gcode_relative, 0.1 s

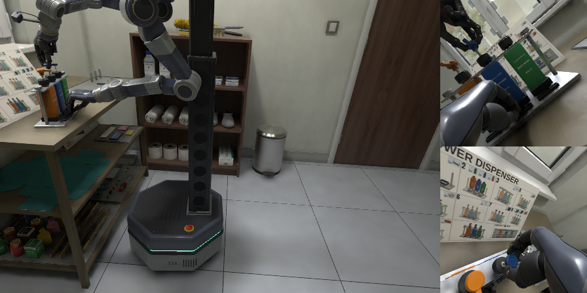R 497 49 982, 0 0 -100, 75 -66 0, 19, tips 15 30 124, 24 63 125, 6 65 125, -10 43 56, -22 42 51. L 429 48 789, 58 -2 -81, -81 2 -58, 0, tips 14 -49 123, 22 -56 126, 3 -51 126, -13 -47 122, -28 -49 109. Base. Camera -147 1175 1199, -5 -89 -45, -100 3 5

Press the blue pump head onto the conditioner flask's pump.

T1 G91 G1 X-0.4 Y0.6 Z-2.1 A0.0 B0.0 C0.0 S4.0
T2 G91 G1 X0.0 Y0.0 Z0.0 A0.0 B0.0 C0.0 S0.1
